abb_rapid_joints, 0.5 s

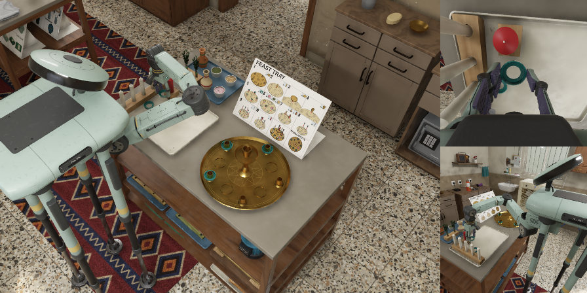R joints 35 107 -86 116 -77 85 -103, 636 182 883, 7 1 -100, 7 -100 -1, 50. Torso joints 618. Base. Camera -315 -1086 2377, 46 43 -78, 69 -73 1
MoveAbsJ [35.4,106.6,-85.9,116.2,-77.3,85.0,-102.9], vmax, fine, tool0;
g_MoveTo 49.9;
Set_torso [617.8];
Set_base [0.0,0.0,0.0];

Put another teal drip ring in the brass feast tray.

MoveAbsJ [52.5,109.0,-77.6,119.0,-71.4,89.9,-104.3], vmax, fine, tool0;
g_MoveTo 40.7;
Set_base [0.0,-0.1,0.0];
